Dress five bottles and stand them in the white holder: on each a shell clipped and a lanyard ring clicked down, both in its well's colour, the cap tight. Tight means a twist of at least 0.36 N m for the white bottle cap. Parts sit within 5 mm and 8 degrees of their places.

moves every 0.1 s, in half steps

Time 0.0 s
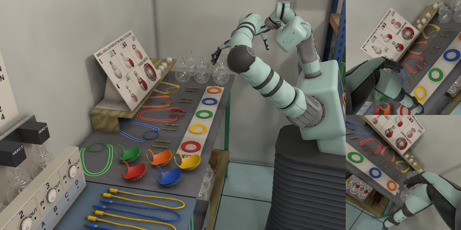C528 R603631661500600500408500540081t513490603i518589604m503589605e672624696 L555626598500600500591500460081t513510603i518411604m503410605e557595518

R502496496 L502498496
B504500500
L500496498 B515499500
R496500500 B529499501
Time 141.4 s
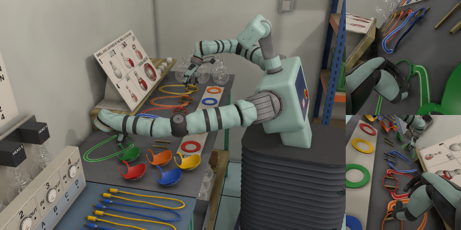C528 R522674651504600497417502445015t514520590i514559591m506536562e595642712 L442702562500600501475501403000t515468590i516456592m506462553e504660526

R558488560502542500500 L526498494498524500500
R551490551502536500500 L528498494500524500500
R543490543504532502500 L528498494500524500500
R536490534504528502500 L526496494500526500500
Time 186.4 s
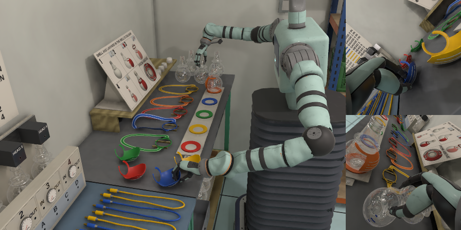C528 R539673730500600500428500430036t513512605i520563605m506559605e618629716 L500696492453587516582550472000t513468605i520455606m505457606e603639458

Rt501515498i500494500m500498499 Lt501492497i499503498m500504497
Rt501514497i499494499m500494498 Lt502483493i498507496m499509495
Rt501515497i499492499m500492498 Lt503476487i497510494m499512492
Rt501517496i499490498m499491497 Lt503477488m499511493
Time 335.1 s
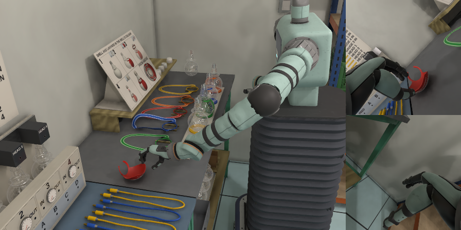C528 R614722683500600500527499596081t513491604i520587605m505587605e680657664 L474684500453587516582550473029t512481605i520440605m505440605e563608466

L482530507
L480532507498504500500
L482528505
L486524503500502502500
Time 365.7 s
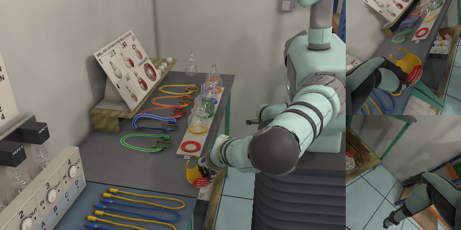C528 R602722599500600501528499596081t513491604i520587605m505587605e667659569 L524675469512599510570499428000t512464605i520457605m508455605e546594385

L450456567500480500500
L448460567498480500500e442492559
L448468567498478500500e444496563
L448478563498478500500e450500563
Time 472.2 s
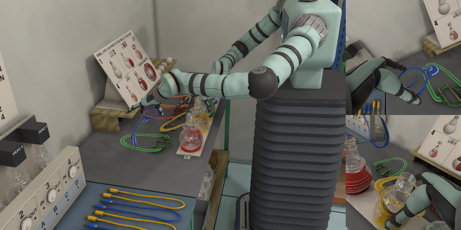C528 R525676587498591458401504514081t510491603i519587605m504632582e584634669 L478648530504593537599501487081t515498606i523419607m503371585e563598473

Ri499502500
Rt500499500i499503499
Rt499498500
Ri500503499
R502498502
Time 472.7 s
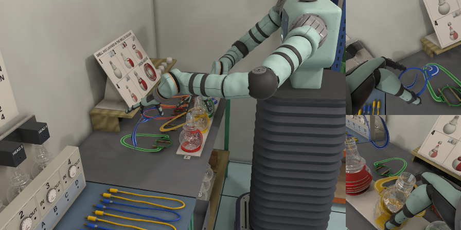C528 R525676587498591458401504514081t509489603i518590604m504632582e584634669 L478648530504593537599501487081t515498606i523419607m503371585e563598473

R502502502500502502500
R500506502500502504500
R500508502500500504500i500501500
R500506502500500504500
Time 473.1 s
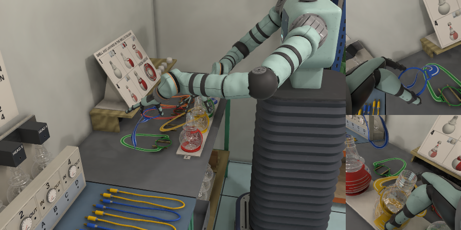C528 R524678587496591458401502514081t509489603i518591603m504632582e585635668 L478648530504593537599501487081t515498606i523419607m503371585e563598473

R502504502
R502502502
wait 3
Rt501503501i500502499
Rt501502501i501495502
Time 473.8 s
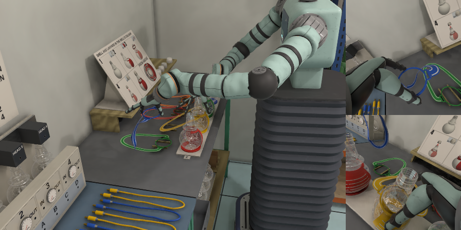C528 R524679587495591458401501514081t509489603i518590604m504632582e586635668 L478648530504593537599501487081t515498606i523419607m503371585e563598473

Rt502511503i502495502
Rt500510503i503494502
Rt500510503i502494502
Rt501510502i501494502
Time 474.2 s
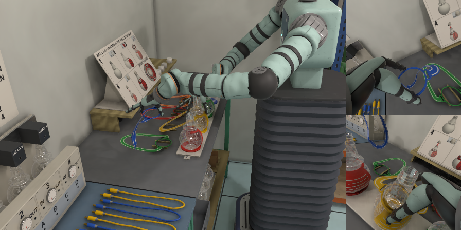C528 R524679587495591458401501514081t510499606i521584606m504632582e586635668 L478648530504593537599501487081t515498606i523419607m503371585e563598473

Rt501511502i500494502
Rt499511501i500494501
Rt499511501
Ri500495501
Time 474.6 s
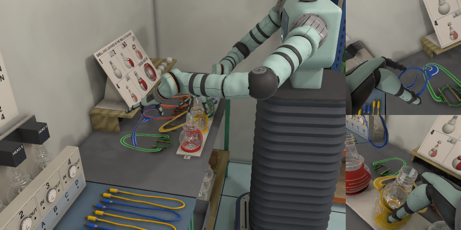C528 R524679587495591458401501515081t509500606i521581607m504632582e586635668 L478648530504593537599501487081t515498606i523419607m503371585e563598473

Rt502511502
Ri500497501
hold
R502496502
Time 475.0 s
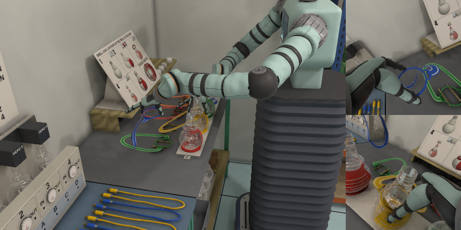C528 R524679587495591458401501514081t510501606i522582607m504632582e586635668 L478648530504593537599501487081t515498606i523419607m503371585e563598473

R502492502
R502490500e492494501
R502490500
R502492502
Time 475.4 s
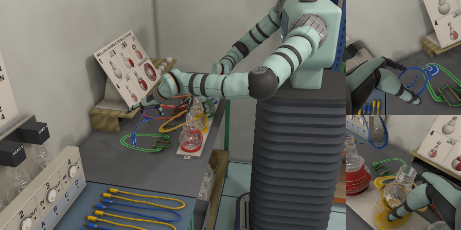C528 R524677587495591458401501515081t510503606i522583606m504632582e585634669 L478648530504593537599501487081t515498606i523419607m503371585e563598473

R502492502
hold
hold
hold
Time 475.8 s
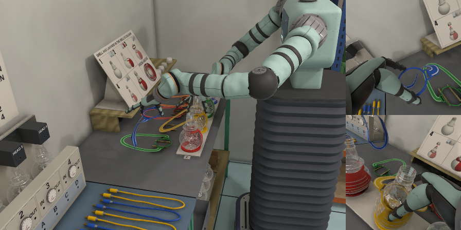C528 R524677587495591458401501515081t510503606i522584606m504632582e585634669 L478648530504593537599501487081t515498606i523419607m503371585e563598473

R502500502
R502504502
R504506500
R504504500
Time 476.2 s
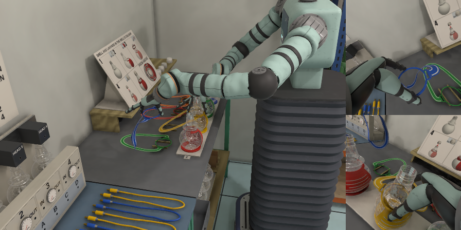C528 R524678587495591458401501514081t510503606i522583606m504632582e585635669 L478648530504593537599501487081t515498606i523419607m503371585e563598473

R502502502
hold
hold
R500500502t504494499i499500500
Rt503492498i499499500
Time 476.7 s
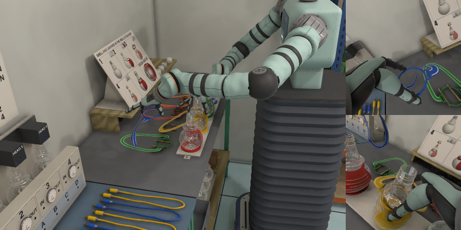C528 R524679587495591458401501514081t511501606i522583606m504632582e585635668 L478648530504593537599501487081t515498606i523419607m503371585e563598473

Rt503491498i499498501
Rt503496499i500498501
Rt501499500i499501500
Rt500499500i498506498
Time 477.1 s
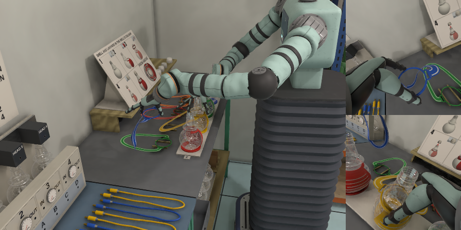C528 R524679587495591458401501514081t515494605i521582606m504632582e585635668 L478648530504593537599501487081t515498606i523419607m503371585e563598473

Rt499500500i498506498
Rt499498500i498505499
Rt499497499
Rt499497499i499504499
Rt499497499i499501500
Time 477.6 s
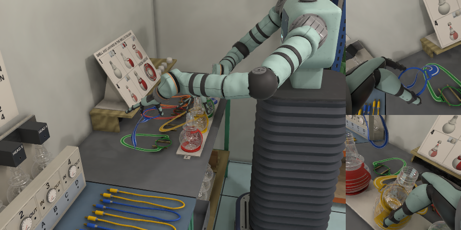C528 R524679587495591458401501514081t514492604i519587605m504632582e585635668 L478648530504593537599501487081t515498606i523419607m503371585e563598473

hold
R502498502500502500500i499500500
R502498500499508492500
R504496500495512486500
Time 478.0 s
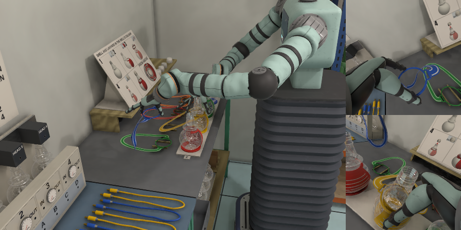C528 R524679587495591458401502516081t513490603i518588604m504632582e585635667 L478648530504593537599501487081t515498606i523419607m503371585e563598473

R504496500497510490500
hold
hold
hold
Rt498499499i501502499
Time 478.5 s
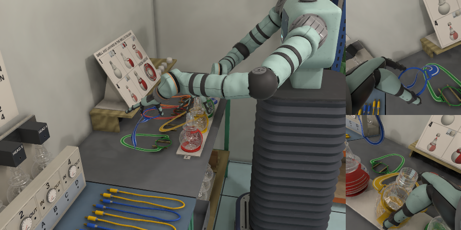C528 R524679587498590456403509522081t513490603i517589604m504632582e585636666 L478648530504593537599501487081t515498606i523419607m503371585e563598473

Rt497509502i501494502
Rt495510502i503494502
Rt499509503i502494502
Rt501509502i502494501
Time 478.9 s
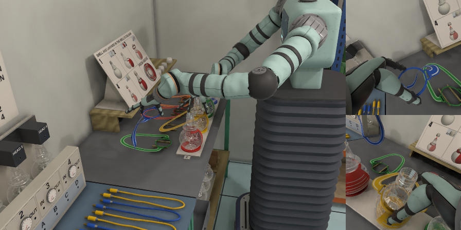C528 R524679587498590456403509521081t509498605i520582606m504632582e585636666 L478648530504593537599501487081t515498606i523419607m503371585e563598473

Rt502509502i501494501
Rt500509501i502494501
Rt500508501i502494501
hold
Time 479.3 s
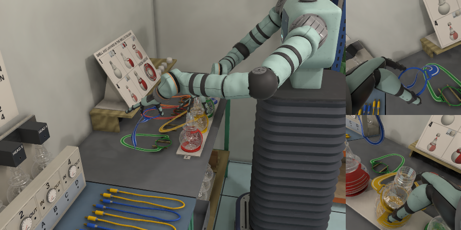C528 R524679587498590456403509521081t509501606i523581607m504632582e585636666 L478648530504593537599501487081t515498606i523419607m503371585e563598473

Ri500494501
Rt502507502
Rt503507502
hold
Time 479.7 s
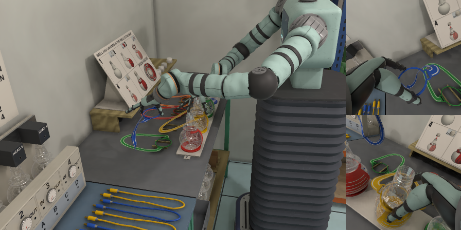C528 R524679587498590456403509521081t511501606i523581607m504632582e585635666 L478648530504593537599501487081t515498606i523419607m503371585e563598473

hold
hold
hold
R502494500
R502490500
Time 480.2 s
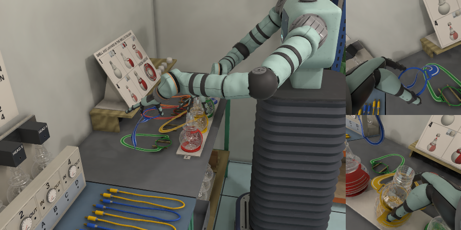C528 R524678587498590456403509522081t511501606i523581606m504632582e585635666 L478648530504593537599501487081t515498606i523419607m503371585e563598473

R502490502
R502490502
hold
hold
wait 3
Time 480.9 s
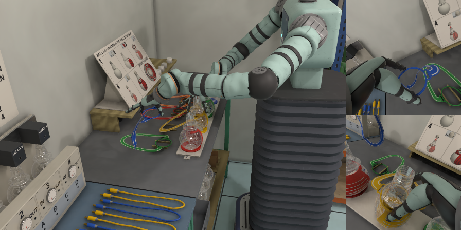C528 R524677587498590456403509521081t511501606i523581606m504632582e585635666 L478648530504593537599501487081t515498606i523419607m503371585e563598473

R504500500
R504502498
R502504498
R502504500
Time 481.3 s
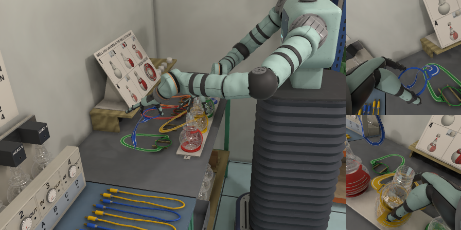C528 R524678586498590456403509521081t511501606i523581606m504632582e585636666 L478648530504593537599501487081t515498606i523419607m503371585e563598473

hold
R504500502
hold
hold
Rt504494499i500499501
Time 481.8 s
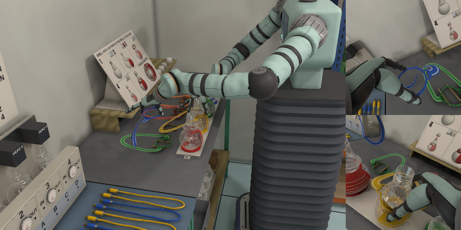C528 R524679587498590456403509521081t511501606i523581606m504632582e585636666 L478648530504593537599501487081t515498606i523419607m503371585e563598473

Rt503490498i500501500
Rt503489497i500501500
Rt504495499i500503499
Rt502502501i500504499
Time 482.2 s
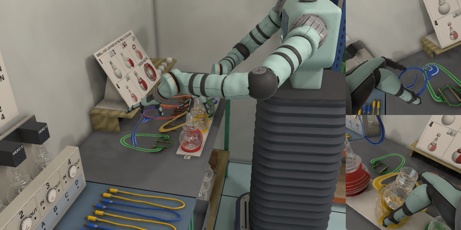C528 R524679586498590456403509522081t515491604i523583606m504632582e585636666 L478648530504593537599501487081t515498606i523419607m503371585e563598473

Rt500502500i499506498
Rt498502501i499505499
Rt497497499i498505498
Ri497504499
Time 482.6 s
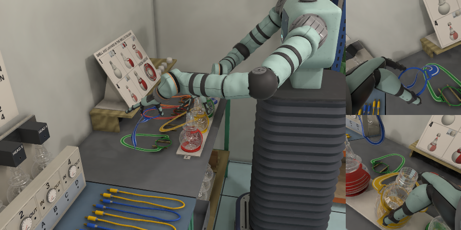C528 R524679586498590456403509521081t515493604i522587605m504632582e585636666 L478648530504593537599501487081t515498606i523419607m503371585e563598473

Rt499496499
Rt499496499i497501500
Ri498501500
R502492502i499501499
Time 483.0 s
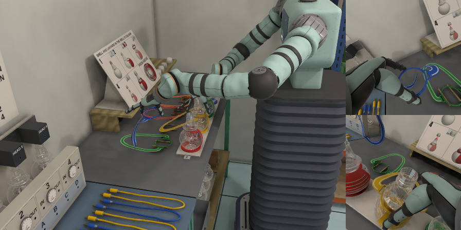C528 R524679586498590456403509521081t513489603i518590604m504632582e585636666 L478648530504593537599501487081t515498606i523419607m503371585e563598473

R502472502
R502446502i500501500e484482507
R502426502i500498501e477476509
R502410504e478474507
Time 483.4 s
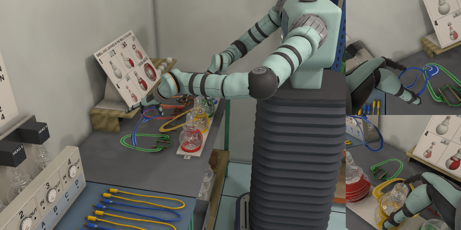C528 R524666587498590456403509522081t513488603i518590604m504632582e583633667 L478648530504593537599501487081t515498606i523419607m503371585e563598473

R501400516i500499501e477470513
R500400538502502502500e480466527
R495436580504502502500i500502499
R491478616504500500500i500502499
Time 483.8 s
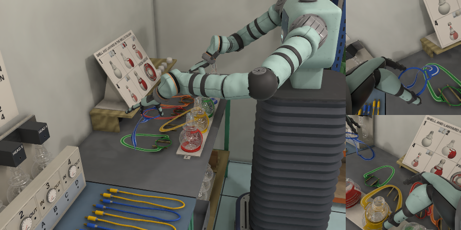C528 R523650599497591458403507523081t513488603i518588604m504632582e580626675 L478648530504593538599501487081t515498606i523419607m503371585e563598473

R488504629504500498500
R488516631504500500500i500502499
R488526629506500500500
R486530625506500500500
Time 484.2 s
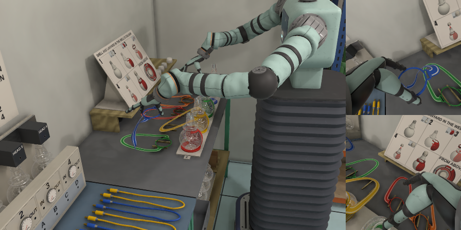C528 R520655628497592461403506523081t513488603i518587605m504632582e592622694 L478648530504593537599501487081t515498606i523419607m503371585e563598473

R486534623506500500500
R488540624506500500500i500502499
R489544616506500502500e540480537
R492548602508500502500
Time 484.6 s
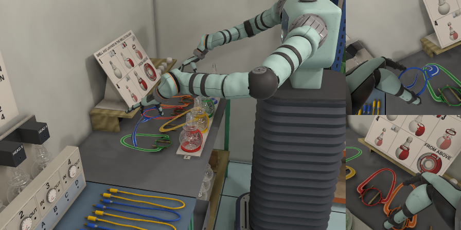C528 R516665655496594465403504522081t513488603i518586605m504632582e603617705 L478648530504593537599501487081t515498606i523419607m503371585e563598473

R495558580508502504500
R499566554508502504500i500502499
R500568526506500502500
R502564504
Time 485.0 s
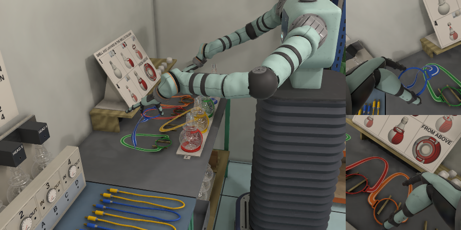C528 R516680665495595469403502523081t513488603i518584606m504632582e606620705 L478648530504593537599501487081t515498606i523419607m503371585e563598473

R502556500
R502542498i500503499
R504522498
hold
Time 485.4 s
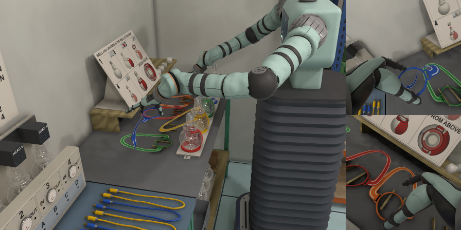C528 R516688665494595470403502523081t513488603i518585606m504632582e607625701 L478648530504593537599501487081t515498606i523419607m503371585e563598473

R502498500
hold
R502500500500502502500i500503499
R502518500498508502500
R504536500496512500500
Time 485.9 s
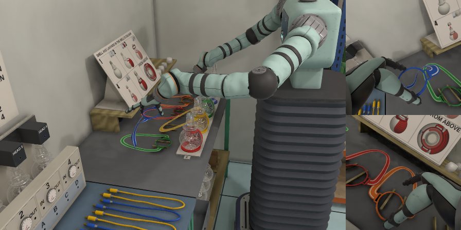C528 R516690665493595469403501525081t513488603i518586605m504632582e607627700 L478648530504593537599501487081t515498606i523419607m503371585e563598473

R504540502498512500500i500503499
R504534502500508502500i500503499
R504524500i500503499
R504518500i500504499
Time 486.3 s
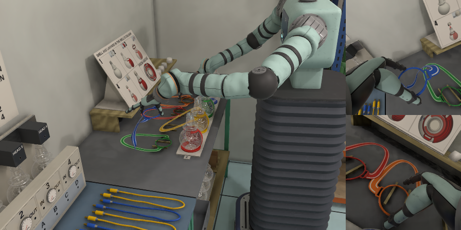C528 R516698665491594468405501531081t513488603i518589604m504632582e608632696 L478648530504593537599501487081t515498606i523419607m503371585e563598473

R502508500
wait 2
Rt498501500i500501500
Rt497506502i501499501
Rt496513503i502494502
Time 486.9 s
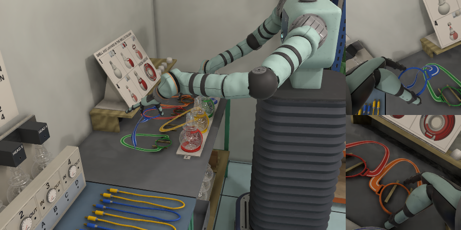C528 R516699665491594469405501531081t511489603i518590604m504632582e608632696 L478648530504593537599501487081t515498606i523419607m503371585e563598473

Rt496511503i503494502
Rt498511502i503494502
Rt500511502i501494502
Rt501512502i501494502
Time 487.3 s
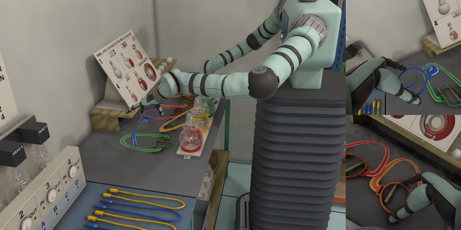C528 R516699665491594469405501531081t508501606i521582607m504632582e608632696 L478648530504593537599501487081t515498606i523419607m503371585e563598473

Rt502510502
Rt503509502i500494502
Rt504509501
Rt503509501
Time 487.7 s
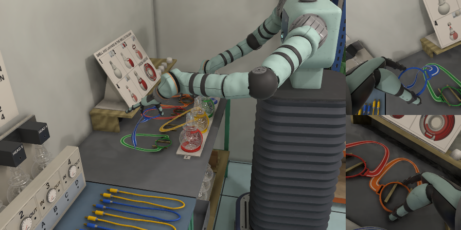C528 R516699665491594469405501531081t510502606i522582607m504632582e608632696 L478648530504593537599501487081t515498606i523419607m503371585e563598473

Rt501508501
R502498500t499508501
hold
hold
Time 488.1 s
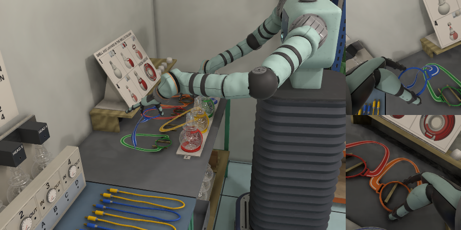C528 R516699665491594469405501531081t510503606i522582606m504632582e608632696 L478648530504593537599501487081t515498606i523419607m503371585e563598473

R502500500
hold
hold
R502496502500502500500
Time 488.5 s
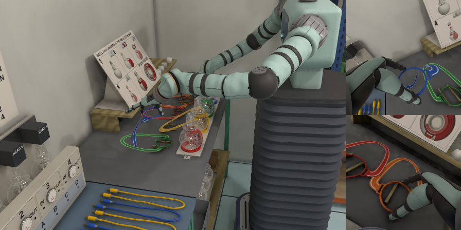C528 R516699665491594469405501531081t510503606i522582606m504632582e608632695 L478648530504593537599501487081t515498606i523419607m503371585e563598473

R504492506500506500500
R503488508498508502500
R505486510500508502500
R507486512500506500500
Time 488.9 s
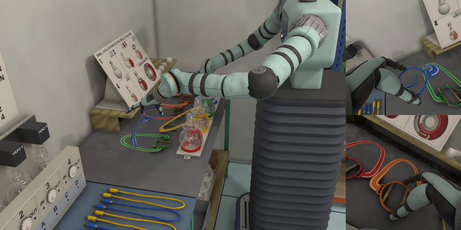C528 R516698667489594469407501536081t509504606i522582606m504632582e610633696 L478648530504593537599501487081t515498606i523419607m503371585e563598473

R505484510500504500500
R503480510
R503478508
R504474506
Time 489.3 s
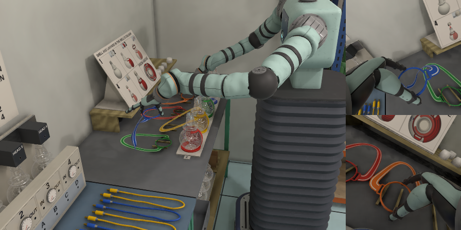C528 R517693669489594469407501538081t508504606i522582606m504632582e611631698 L478648530504593537599501487081t515498606i523419607m503371585e563598473

R504472504
R504470502
R504472502e497484512
R502482502
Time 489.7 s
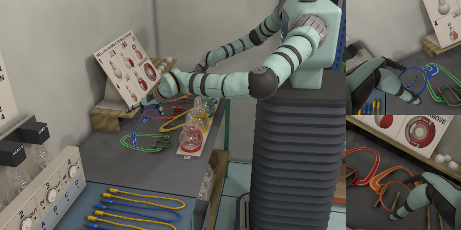C528 R517688670488594469407501538081t508504606i522582606m504632582e612628701 L478648530504593537599501487081t515498606i523419607m503371585e563598473

hold
hold
hold
R504486500 L509496515
R506474502 L516494529
